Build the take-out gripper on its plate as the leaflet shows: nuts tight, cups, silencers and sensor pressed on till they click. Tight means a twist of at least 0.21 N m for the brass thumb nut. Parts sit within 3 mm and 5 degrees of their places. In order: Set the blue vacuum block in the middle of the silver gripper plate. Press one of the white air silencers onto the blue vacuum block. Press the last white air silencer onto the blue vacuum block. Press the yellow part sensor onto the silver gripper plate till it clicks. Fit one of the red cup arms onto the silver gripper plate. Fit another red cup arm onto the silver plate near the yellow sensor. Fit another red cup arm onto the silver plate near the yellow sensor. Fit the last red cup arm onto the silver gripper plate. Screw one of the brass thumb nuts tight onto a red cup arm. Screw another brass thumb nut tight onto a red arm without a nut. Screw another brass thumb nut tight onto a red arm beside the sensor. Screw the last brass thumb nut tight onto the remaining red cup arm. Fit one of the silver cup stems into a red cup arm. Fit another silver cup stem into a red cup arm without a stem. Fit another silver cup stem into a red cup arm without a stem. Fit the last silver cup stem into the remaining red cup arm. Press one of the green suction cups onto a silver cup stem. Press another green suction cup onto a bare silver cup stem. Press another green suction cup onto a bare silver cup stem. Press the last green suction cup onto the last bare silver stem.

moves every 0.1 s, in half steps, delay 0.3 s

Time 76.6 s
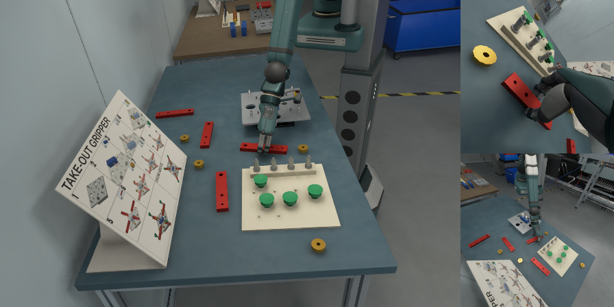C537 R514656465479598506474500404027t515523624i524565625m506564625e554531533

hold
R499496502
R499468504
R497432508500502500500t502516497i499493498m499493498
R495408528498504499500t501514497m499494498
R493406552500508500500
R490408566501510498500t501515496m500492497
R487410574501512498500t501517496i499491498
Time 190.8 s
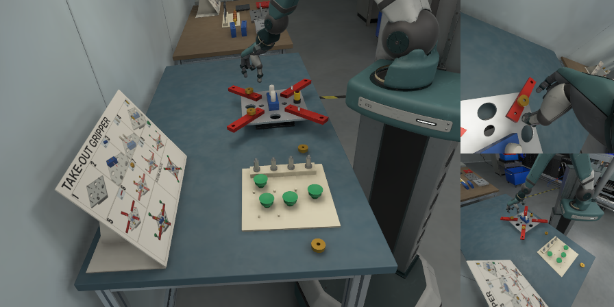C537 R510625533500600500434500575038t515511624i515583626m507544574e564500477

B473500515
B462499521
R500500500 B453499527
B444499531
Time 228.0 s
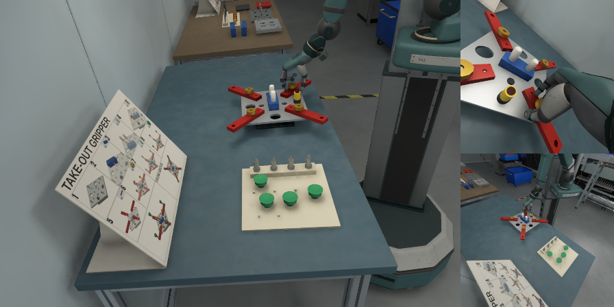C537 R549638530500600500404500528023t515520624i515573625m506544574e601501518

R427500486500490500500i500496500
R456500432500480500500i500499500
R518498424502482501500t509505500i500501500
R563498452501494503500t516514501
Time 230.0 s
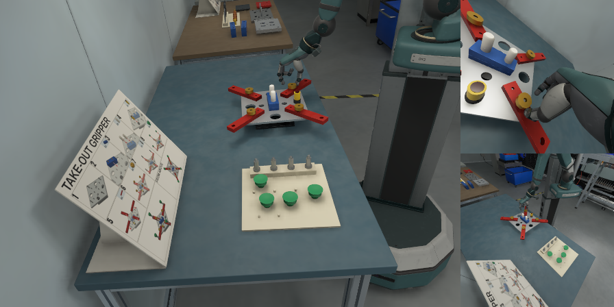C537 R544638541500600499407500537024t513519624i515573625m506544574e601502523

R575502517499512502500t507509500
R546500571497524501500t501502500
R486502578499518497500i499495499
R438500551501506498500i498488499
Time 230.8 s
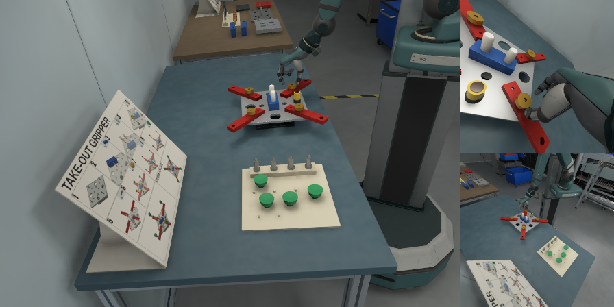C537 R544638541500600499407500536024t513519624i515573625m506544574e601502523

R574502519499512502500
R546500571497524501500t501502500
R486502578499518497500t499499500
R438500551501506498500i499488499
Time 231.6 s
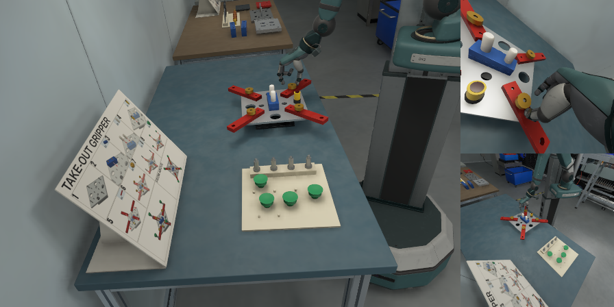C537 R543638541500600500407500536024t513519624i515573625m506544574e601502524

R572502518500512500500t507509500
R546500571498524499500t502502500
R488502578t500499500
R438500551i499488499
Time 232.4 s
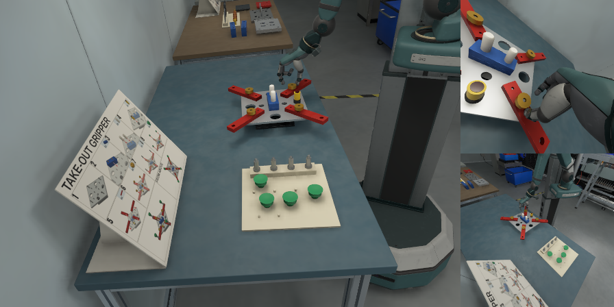C537 R543638541500600499407501536025t514519624i515573625m506544574e601502524

R558502498500506500500
R526500534498512499500t502502500
R504500533t499500500
Rt498499500
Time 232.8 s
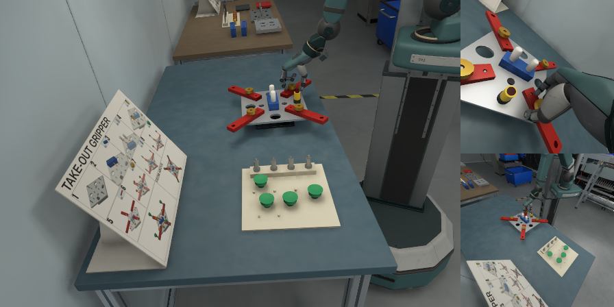C537 R549638529500600500404500527023t516520624i515573625m506544574e601501518

R507500511500502500500i498495499
Ri498493499
Ri499492499
R507502504i499491499
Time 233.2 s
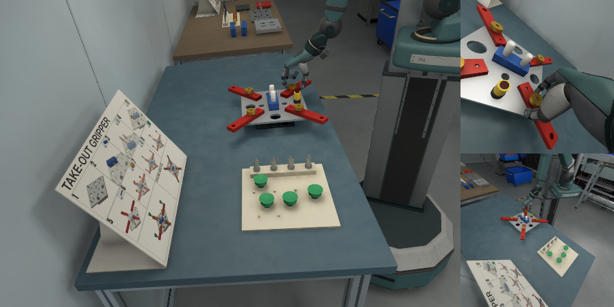C537 R549637533500600500405500532025t515521624i516578626m506544574e602500520

R518502523500506500500i500490499
R522502541500512500500i500489499
R487500544499510497500i500488499
R444500529501502498500i500492499
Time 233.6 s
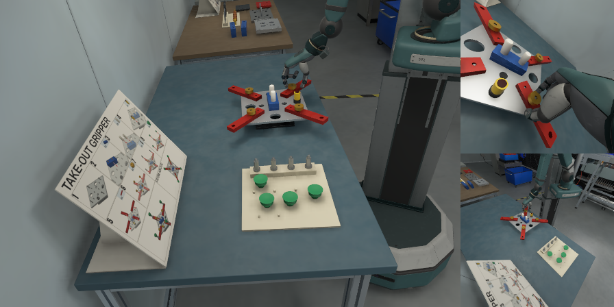C537 R550637535499600500405499533025t515521624i515578626m506544574e602500521

R431500479500488500500i500502500
R456500430500480500500i500505500
R515498425499484502500t507504501i500506501
R558498448t515511502
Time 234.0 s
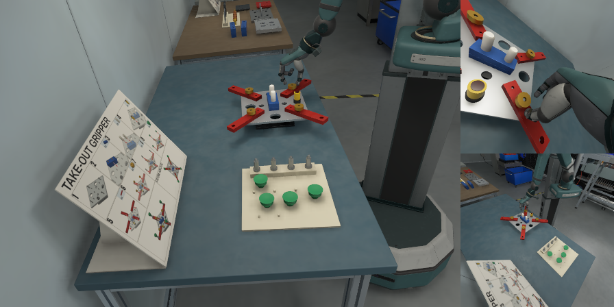C537 R544638541500600500407500536021t514520624i515567625m506544574e601502524

R554500497500504500500t509508500
R524500536500510500500t502502500
R504502533
R502502518t499499500i499496499
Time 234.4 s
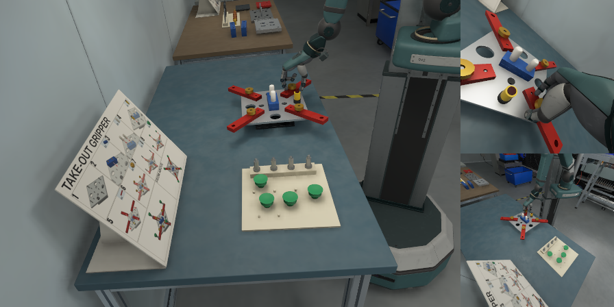C537 R549638529500600500404500528024t514520625i515573625m506544574e601501518

Ri498494499
Ri498493499
R508500509498504499500i499491499
R518500523498508499500i500490499
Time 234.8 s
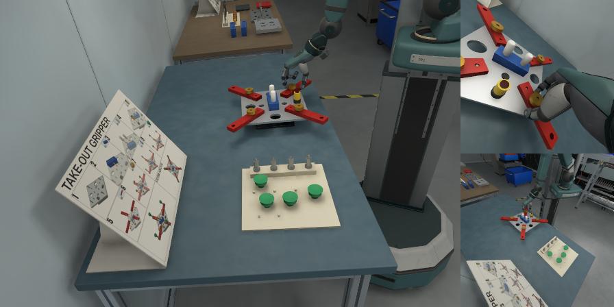C537 R549638533500600500405500531025t516521625i516578626m506544574e602500520

R523500539500512500500i500490499
R487502544i501489499
R443500531500502500500
R431500481501490498500i500502500
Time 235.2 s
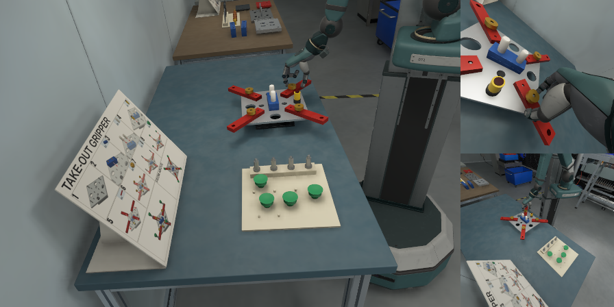C537 R551637537500600500406500535025t515521625i514577626m506544574e602500521

R456500430500480500500i500504501
R516498423501482503500
R558498448499494502500t515512501i500502500
R553500499498506499500t507507500
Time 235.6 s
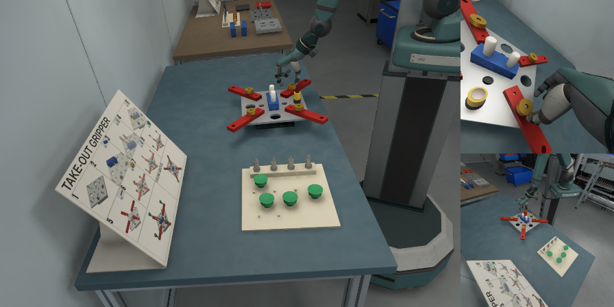C537 R542638538501600500405501533029t503513624i515570625m506544574e600502523

R524500534498510499500t502502500
R504502533500508500500t499500500
Rt499499500
R506500513
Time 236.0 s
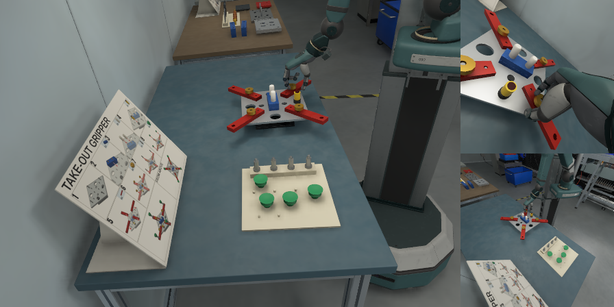C537 R550637531500600500405500530022t516521624i518573625m506544574e602500519

Ri498495500
R507500511i498493500
R518500527498508499500i498492499
R523500544498514499500i498490499
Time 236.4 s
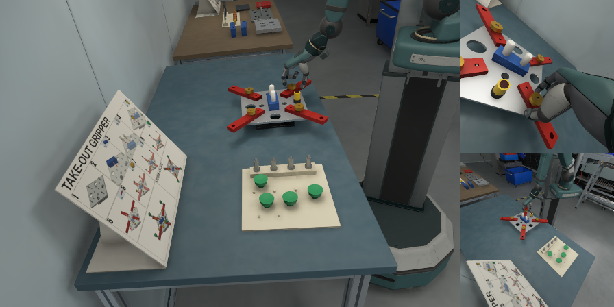C537 R549638533499600500405499532026t515520624i517578626m506544574e602501520

R487500544i499489499
R441500531500500500500i500494499
R431502481501488498500i501501500
R458500431500480500500i501504500
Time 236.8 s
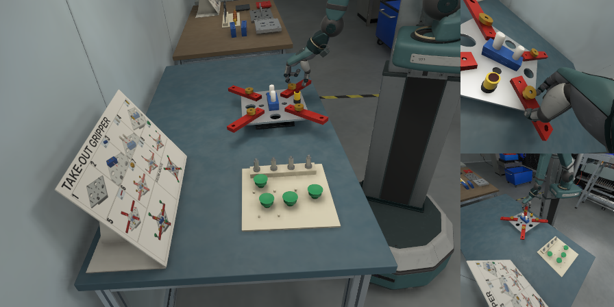C537 R552638539500600499407500538022t515520624i514572625m506544574e603500522

R516498423501484503500t507505500
R556498447t515512501i500502500
R556502496500504500500
R529500533498510499500t501502500
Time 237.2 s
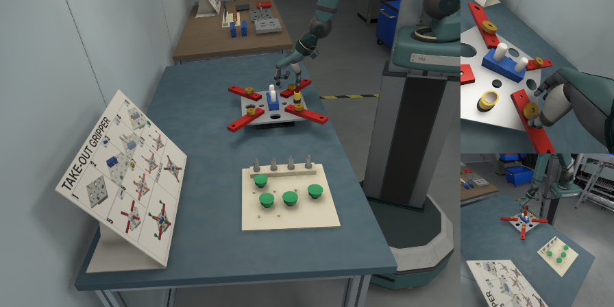C537 R542638533500600500404500529032t506511624i515572625m506544574e599502521

R506500532498510499500
Rt499499500i497499500
R507500515i498496500
Ri498494500
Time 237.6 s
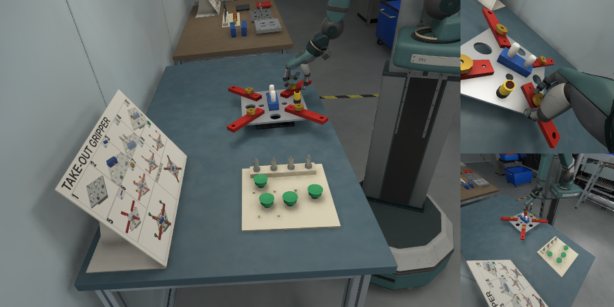C537 R550637532500600500405500531024t516521624i518576626m506544574e602500519

Ri497492499
R508502513i497491499
R509502516501504498500i497490498
Ri497489498
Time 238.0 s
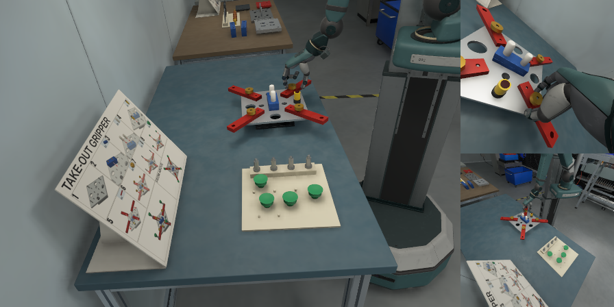C537 R550637533499600500405500532026t515521624i518579626m506544574e602500520

Ri497488498
Ri498487498
Ri499486498
R509500505i500485498
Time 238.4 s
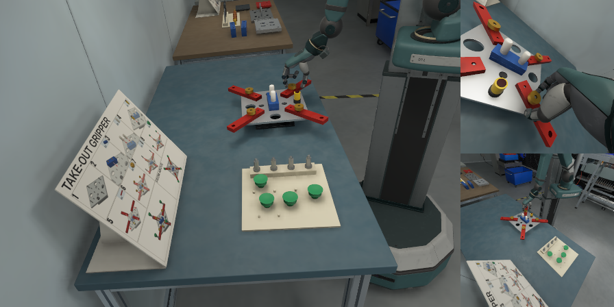C537 R550637535500600500406500533026t515521624i515578626m506544574e602500521

R519500519500506500500i501484498
R521502532500510500500i501484497
R483502538i502484497
R438500527501500498500
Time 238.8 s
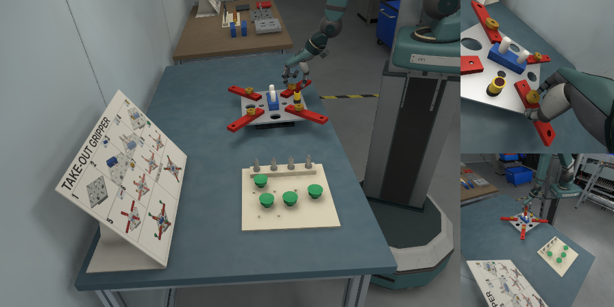C537 R550637536500600500406500534025t515521624i513577626m506544574e602500521

R431500479501488498500i500505501
R459500429500480500500i500510502
R516498423499484502500i500510502
R556498447t515512501
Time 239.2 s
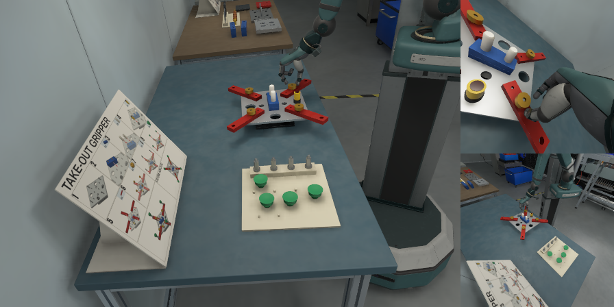C537 R544638541500600500407500536019t514519624i516562623m506544574e601502524

R556500498500504500500t507507500
R529500533500510500500t502502500
R507502530498510499500t499499500i499501500
R503502522t499499500i497500500
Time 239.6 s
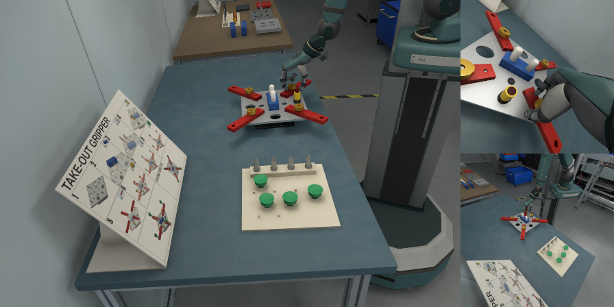C537 R549638529500600500404500528023t515520624i516572625m506544574e601501518

R506500521i495501500
R506500521i495502500
R506502521500504500500i494502500
R508502526500506500500i493502500
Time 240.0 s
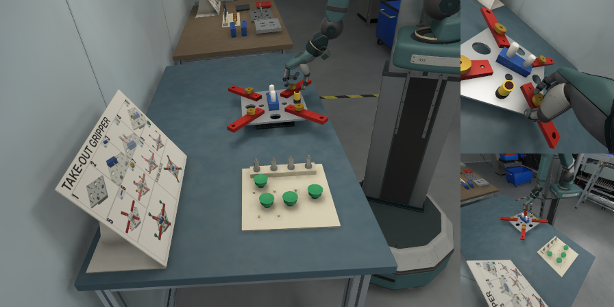C537 R550637531500600500405500531022t515521624i520572625m506544574e602500519

R511502531i492502500
Ri494496499
Ri496492499
R504500501i498491499
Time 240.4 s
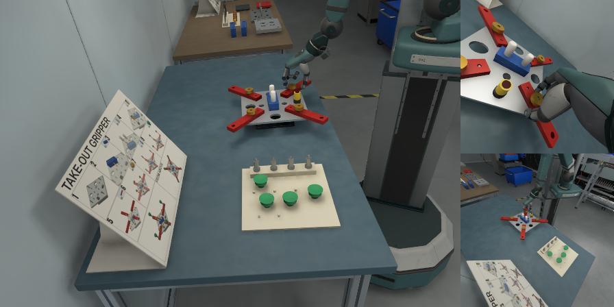C537 R550637533499600500405500532026t515521624i517580626m506544574e602500520

R504500501i499489499
R507500504500502500500i500488499
R516500516500506500500i500488498
R515500530500510500500i500487498
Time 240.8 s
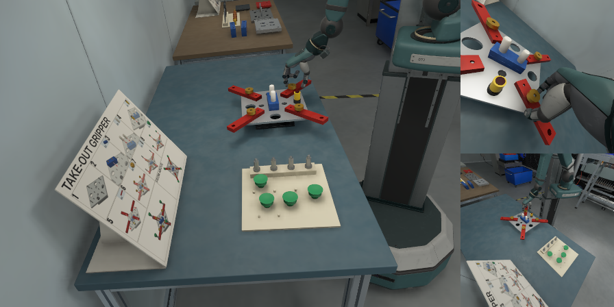C537 R550638535500600500406500533026t515520624i513580626m506544574e602500521

R481500538i501487498
R440500532501500498500
R438502502501494498500i500503501
R465500473500490500500i500506501
